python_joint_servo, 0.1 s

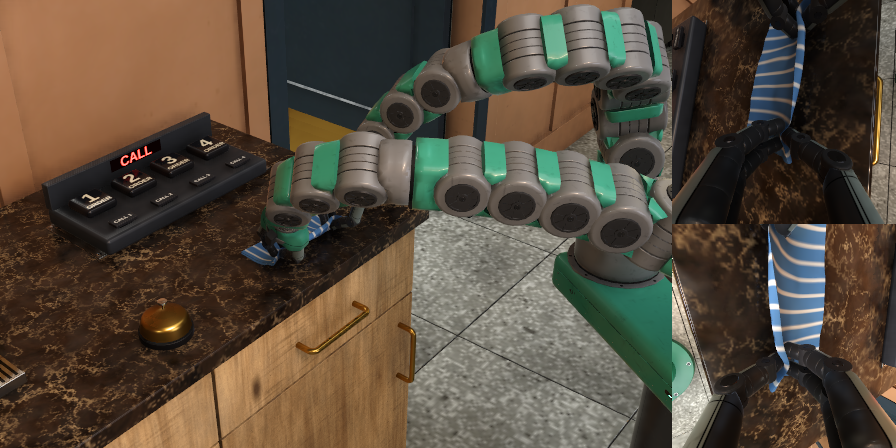R joints 22 4 -23 29 48 12 21, 564 -395 34, 28 -34 -90, 43 -79 43, 0, tips 0 -6 147, 12 6 147, -12 6 148. L joints -46 22 12 5 25 27 -39, 682 -327 34, -6 -58 -81, -51 71 -48, 0, tips 0 5 147, 12 -7 147, -12 -8 148. Camera 991 962 907, -26 -81 -53, -95 31 -1
right.servo_j([0.391, 0.062, -0.405, 0.505, 0.830, 0.215, 0.367])
right.gripper.move(0.000)
right.move_thumb(0.000, -0.006, 0.147)
right.move_index(0.012, 0.006, 0.147)
right.move_middle(-0.012, 0.006, 0.148)
left.servo_j([-0.805, 0.379, 0.213, 0.092, 0.428, 0.472, -0.680])
left.gripper.move(0.000)
left.move_thumb(0.000, 0.005, 0.147)
left.move_index(0.012, -0.007, 0.147)
left.move_middle(-0.012, -0.008, 0.148)

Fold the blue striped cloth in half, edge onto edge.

right.servo_j([0.324, 0.061, -0.417, 0.523, 0.851, 0.194, 0.384])
right.move_thumb(0.000, 0.005, 0.142)
right.move_index(0.012, -0.002, 0.144)
right.move_middle(-0.012, -0.003, 0.144)
left.servo_j([-0.800, 0.374, 0.217, 0.103, 0.421, 0.472, -0.699])
left.move_thumb(0.000, -0.008, 0.140)
left.move_index(0.012, 0.002, 0.144)
left.move_middle(-0.012, 0.003, 0.143)
